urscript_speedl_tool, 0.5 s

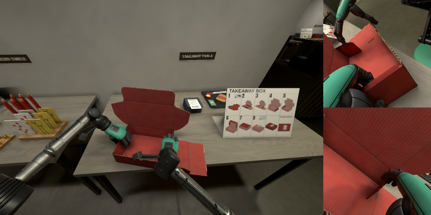R 22 518 291, 2 99 16, 14 -16 98, 96, tips 15 -26 115, 21 119 115, 4 120 117, -12 121 113, -28 117 92. L -211 550 352, 3 100 0, -99 3 16, 12, tips 16 -38 122, 21 -65 125, 4 -65 125, -13 -65 121, -28 -63 110. Base. Head -5 35. Camera 1368, 0 63 78, 100 -1 0

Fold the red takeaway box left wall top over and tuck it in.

speedl(in_tool([0.000, 0.000, 0.000, 0.00, 0.00, 0.00]), a=5) # right
rq_move(0) # right
set_thumb([-0.001, -0.002, -0.001]) # right
set_index([0.000, 0.000, 0.000]) # right
set_middle([0.000, 0.000, 0.000]) # right
set_ring([0.000, 0.000, 0.000]) # right
set_little([0.000, 0.000, 0.000]) # right
speedl(in_tool([-0.002, -0.004, -0.003, 0.22, 0.00, 0.00]), a=5) # left
rq_move(254) # left
set_thumb([0.000, -0.007, -0.005]) # left
set_index([0.001, 0.005, -0.002]) # left
set_middle([0.001, 0.003, -0.002]) # left
set_ring([0.002, 0.003, -0.001]) # left
set_little([0.000, 0.000, 0.000]) # left
set_base([0.000, 0.000, 0.000])
set_head([0.00, 0.00])
